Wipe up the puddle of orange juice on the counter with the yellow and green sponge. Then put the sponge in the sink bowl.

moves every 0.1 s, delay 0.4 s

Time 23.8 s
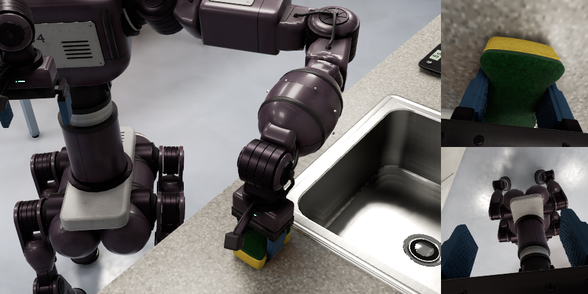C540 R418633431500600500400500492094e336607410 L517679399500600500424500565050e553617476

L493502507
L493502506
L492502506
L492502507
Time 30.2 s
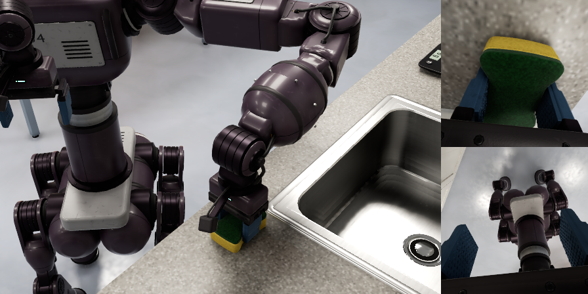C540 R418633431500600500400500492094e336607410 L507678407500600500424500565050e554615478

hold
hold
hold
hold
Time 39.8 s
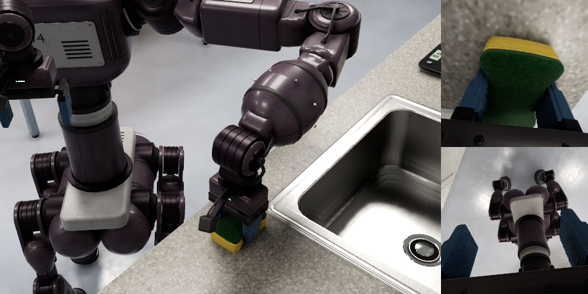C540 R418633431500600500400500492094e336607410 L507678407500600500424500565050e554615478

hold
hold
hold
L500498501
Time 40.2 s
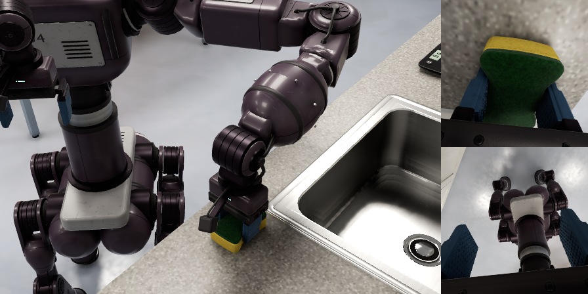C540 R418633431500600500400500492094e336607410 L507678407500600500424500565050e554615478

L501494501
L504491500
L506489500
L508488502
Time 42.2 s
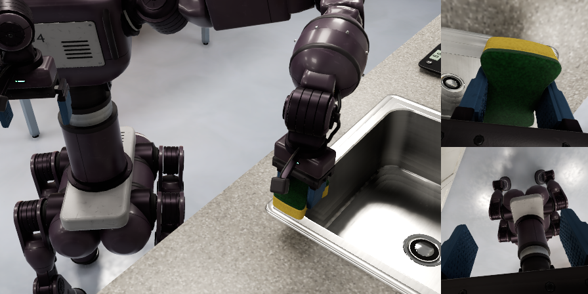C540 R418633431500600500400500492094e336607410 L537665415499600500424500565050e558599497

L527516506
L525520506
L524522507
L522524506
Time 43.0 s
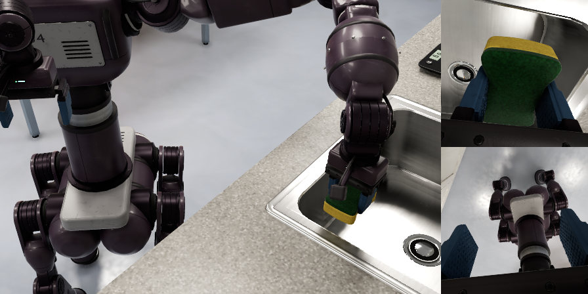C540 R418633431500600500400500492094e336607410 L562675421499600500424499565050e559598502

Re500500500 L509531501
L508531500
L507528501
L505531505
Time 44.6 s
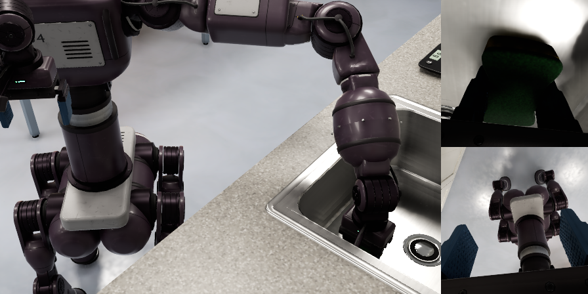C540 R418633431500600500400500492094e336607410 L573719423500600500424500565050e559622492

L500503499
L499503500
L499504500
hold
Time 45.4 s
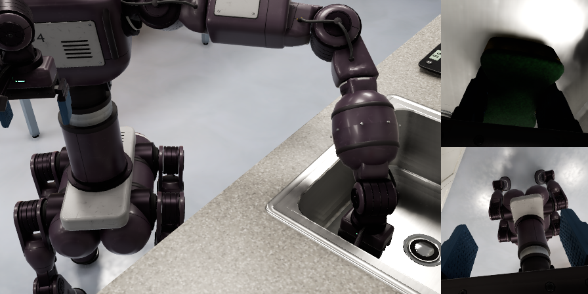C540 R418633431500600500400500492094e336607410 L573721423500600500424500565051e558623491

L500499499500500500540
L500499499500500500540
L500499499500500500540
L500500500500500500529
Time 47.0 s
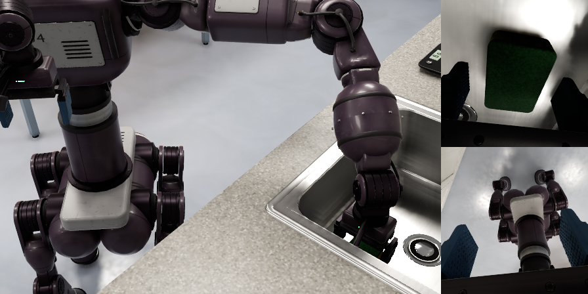C540 R418633431500600500400500492094e336607410 L573713423500600500424500565094e559618493

L499462501
L498461500
L496461501
L495462502
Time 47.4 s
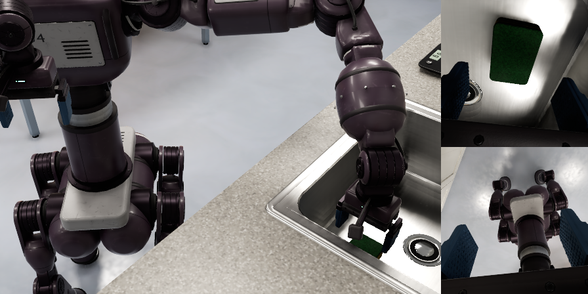C540 R418633431500600500400500492094e336607410 L572699423500600500424500565094e560609497

L491463504
L487465505
L485466506
L485467507
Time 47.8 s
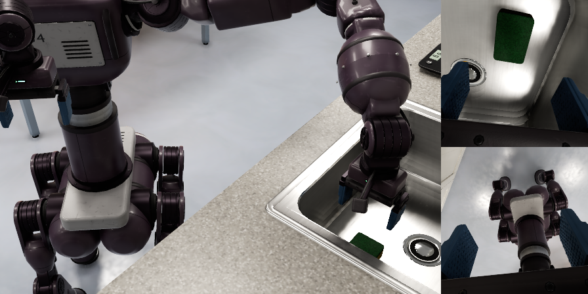C540 R418633431500600500400500492094e336607410 L571683424500600500424500565094e559600502

L484471507
L481474507
L479477508
L477479510
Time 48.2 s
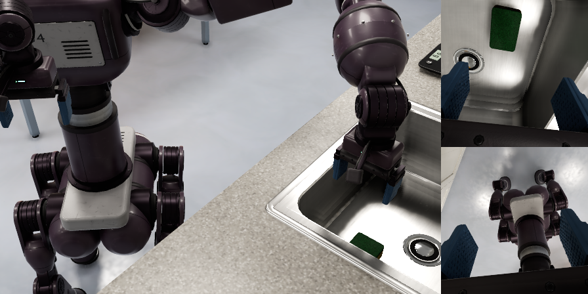C540 R418633431500600500400500492094e336607410 L566667426500600500424500565094e558591507

L474482510
L472485511
L472489512
L472491513e496492512
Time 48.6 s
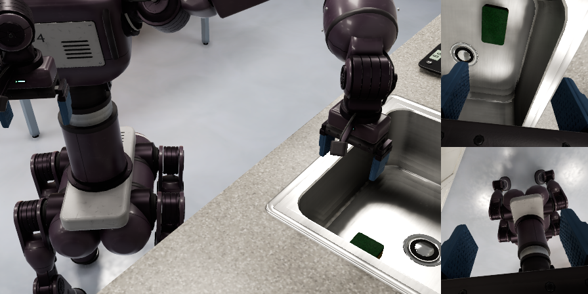C540 R418633431500600500400500492094e336607410 L559656429500600500424500565094e556584512

L472493513
L472495512500500501500
L474496511
L476497509
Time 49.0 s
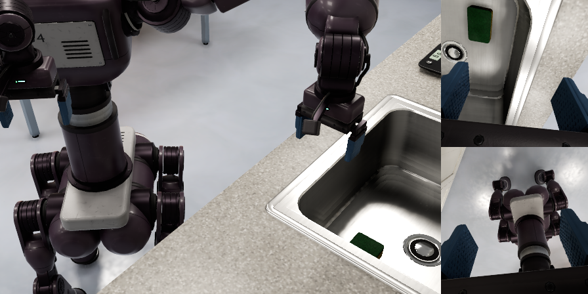C540 R418633431500600500400500492094e336607410 L547649433500600500424500565094e553579516

L485499505
hold
hold
hold
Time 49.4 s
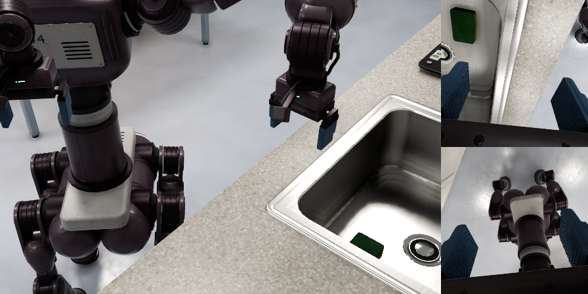C540 R418633431500600500400500492094e336607410 L535647438500600500424500565094e552576520

hold
hold
hold
hold
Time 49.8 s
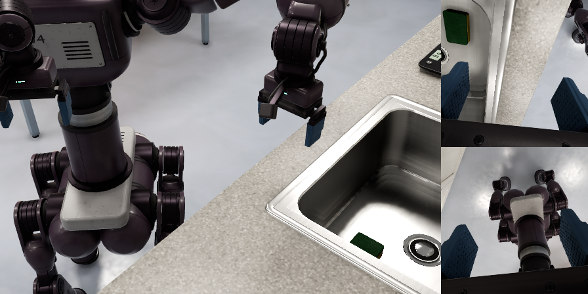C540 R418633431500600500400500492094e336607410 L532647440500600500424500565094e552576520

hold
hold
hold
hold
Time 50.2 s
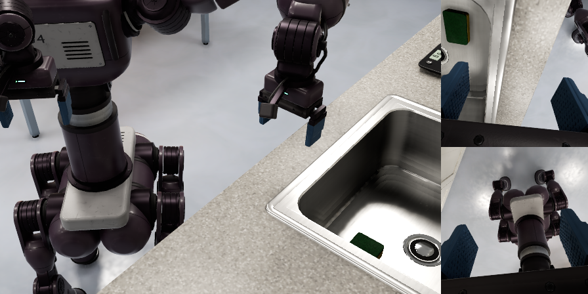C540 R418633431500600500400500492094e336607410 L532647440500600500424500565094e552576520

hold
hold
hold
hold
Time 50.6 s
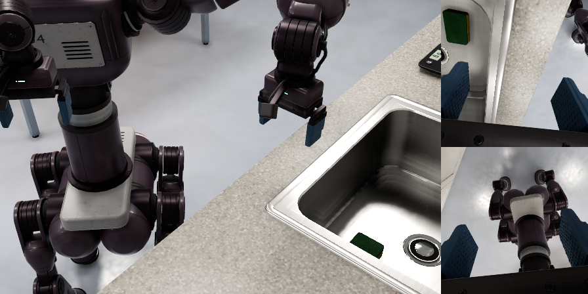C540 R418633431500600500400500492094e336607410 L532647440500600500424500565094e552576520

hold
hold
hold
hold
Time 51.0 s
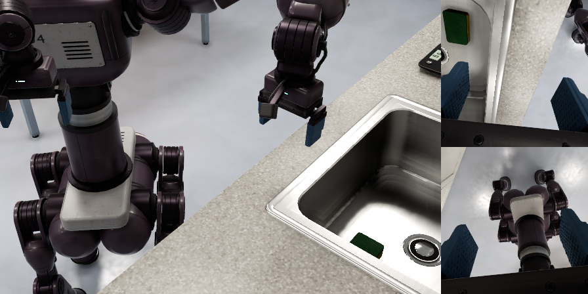C540 R418633431500600500400500492094e336607410 L532647440500600500424500565094e552576520

done
